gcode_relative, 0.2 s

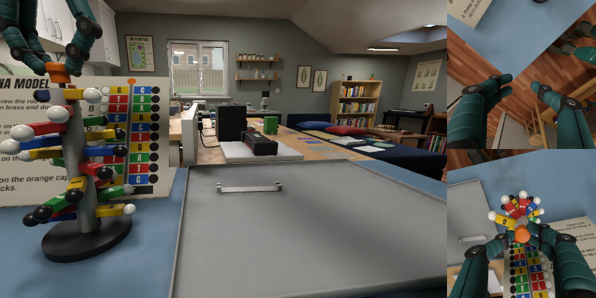R 526 46 258, 1 1 -100, 42 91 1, 17, tips 0 -18 145, 12 16 146, -12 17 146. L 463 333 291, 0 1 -100, -91 -42 0, 30, tips 0 24 145, 12 -23 147, -12 -23 147. Base. Head -24 15. Camera 190 -38 217, 88 -39 -26, -40 -91 0

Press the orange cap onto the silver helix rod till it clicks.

T1 G91 G1 X0.0 Y-0.1 Z1.0 A0.0 B0.0 C0.0 S18.7
T1 M100 (thumb) 0.0 -7.8 2.3
T1 M100 (index) 0.0 7.7 1.6
T1 M100 (middle) 0.0 7.7 1.7
T2 G91 G1 X0.0 Y0.0 Z0.0 A0.0 B0.0 C0.0 S29.9
